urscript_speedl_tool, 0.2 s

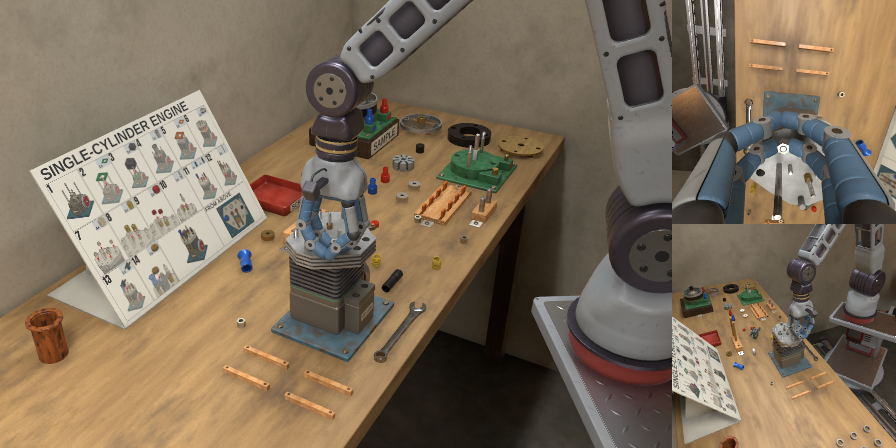R -9 574 881, -6 100 -8, -92 -2 39, 0, tips 18 -7 144, 18 3 142, -18 10 145, -18 -13 145. Base. Camera 761, 0 52 86, 100 0 0

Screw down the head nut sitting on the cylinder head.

speedl(in_tool([-0.009, 0.031, -0.014, -0.48, 0.60, 1.96]), a=5)
rq_move(255)
set_thumb([0.000, -0.070, 0.038])
set_index([0.000, 0.092, 0.059])
set_middle([0.000, 0.087, 0.063])
set_ring([0.000, -0.091, 0.059])
set_base([0.000, 0.000, 0.00])
